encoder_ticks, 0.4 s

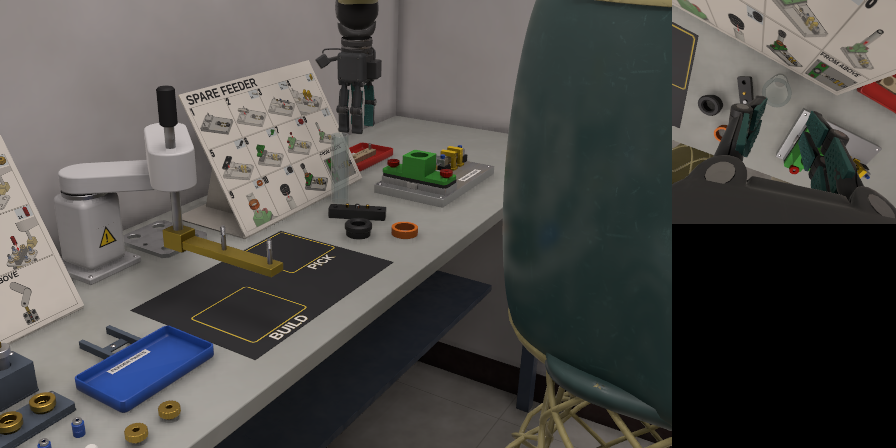R joints 137 -13 -30 110 43 -44 121, 682 -384 1028, -1 0 -100, 15 -99 0, 54. Torso joints 684. Base. Camera -132 960 1449, 50 -78 -38, -84 -54 0
3610,1904,1703,3299,2540,1546,3424,54,684,0,0,2048

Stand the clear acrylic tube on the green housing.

3607,1909,1734,3261,2508,1544,3483,54,685,0,0,2048
